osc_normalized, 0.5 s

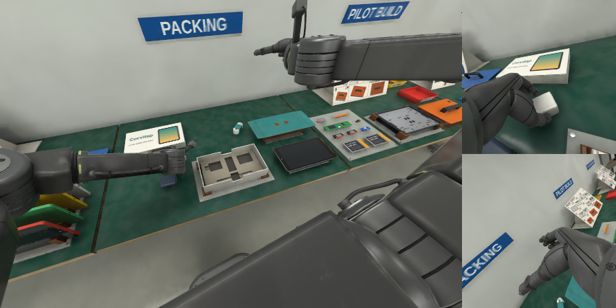R 519 -337 384, 92 28 -27, 29 -96 -2, 81, tips 13 -10 103, 18 89 104, 3 89 105, -11 90 102, -24 88 86. L 570 -3 22, 28 -27 -92, -85 -52 -10, 20, tips 12 -16 104, 13 -62 105, 5 -36 60, -8 -34 53, -18 -33 48. Base. Camera 123 -34 525, 58 -27 -77, -43 -91 0

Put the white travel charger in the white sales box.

[0.000, 0.000, 0.000, 0.000, 0.000, 0.000, -1.00, 0.000, 0.000, 0.000, 0.000, 0.000, 0.000, 0.000, 0.000, 0.000, 0.000, 0.000, 0.000, 0.000, 0.000, 0.000, 0.001, -0.003, 0.076, 0.000, 0.000, 0.000, 0.86, 0.001, -0.006, 0.001, 0.001, 0.010, -0.004, 0.000, 0.000, -0.030, 0.001, 0.001, -0.018, 0.002, -0.001, -0.020, 0.000, 0.000, 0.000]
